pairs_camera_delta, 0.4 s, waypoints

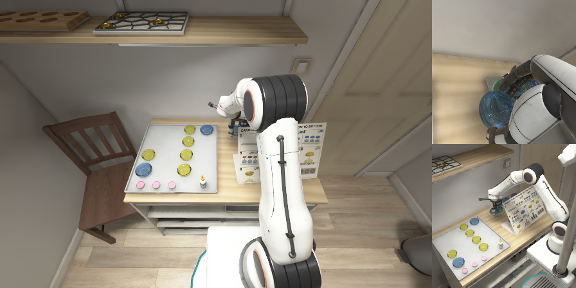R 123 -87 1013, 1 63 77, 64 -59 48, 76, tips 21 18 177, 34 116 178, 9 114 178, -14 60 80, -31 60 72. Base. Head 0 50. Camera 828, 0 -64 -77

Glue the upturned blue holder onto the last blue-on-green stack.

position x=+67 y=-44 z=+13 rotation rx=+0.1 ry=+0.1 rz=+0.0 grip=-15 thumb thumb_x=+1 thumb_y=+13 thumb_z=-1 index index_x=-1 index_y=-6 index_z=+0 middle middle_x=+0 middle_y=-6 middle_z=-1 ring ring_x=+0 ring_y=+0 ring_z=+0 little little_x=+1 little_y=+0 little_z=+0 | base forward=+0 left=+0 turn_left=+0.0
